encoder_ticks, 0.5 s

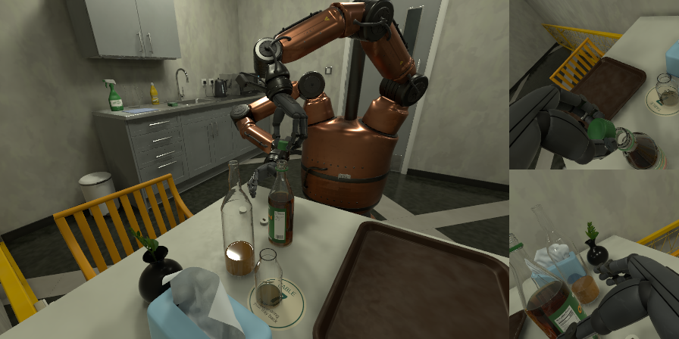R joints 58 93 53 119 -24 -56 -3, 545 -59 130, 60 76 -26, 79 -62 0, 81, tips 13 -10 103, 18 89 104, 3 90 105, -11 90 102. L joints -31 59 -4 66 -53 77 134, 586 3 275, 21 -7 -98, -18 -98 3, 25, tips 13 -18 104, 17 -55 105, 4 -57 105, -10 -49 102. Torso joints 140. Camera 1037 244 426, -75 -54 -39, -58 82 -3
2706,3106,2648,3400,1777,1413,2010,81,13,-10,103,18,89,104,3,90,105,-11,90,102,1690,2714,2006,2804,1441,2921,3571,25,13,-18,104,17,-55,105,4,-57,105,-10,-49,102,140

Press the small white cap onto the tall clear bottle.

2610,3160,2659,3292,1789,1411,2013,81,13,-10,103,18,89,104,3,90,105,-11,90,102,1694,2741,1999,2808,1438,2896,3591,9,13,-30,102,17,-49,104,3,-52,103,-10,-49,102,140
